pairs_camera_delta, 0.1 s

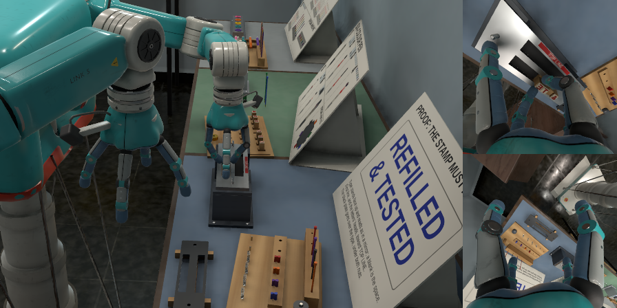R -138 44 781, -5 87 49, 9 -49 87, 126, tips 0 -73 123, 72 0 123, 0 72 123, -72 0 123. L -10 8 1156, -3 90 43, 100 3 0, 13, tips 0 13 123, 81 0 120, 0 -13 123, -75 0 122. Base. Camera 678, 5 -87 -49

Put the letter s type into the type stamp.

R: position x=+0 y=+0 z=+0 | L: position x=+1 y=-4 z=-1 grip=+1 thumb thumb_x=+0 thumb_y=+1 thumb_z=+0 index index_x=+7 index_y=+0 index_z=-5 middle middle_x=+0 middle_y=-1 middle_z=+0 ring ring_x=-12 ring_y=+0 ring_z=-6 | base forward=+0 left=+0 turn_left=+0.0
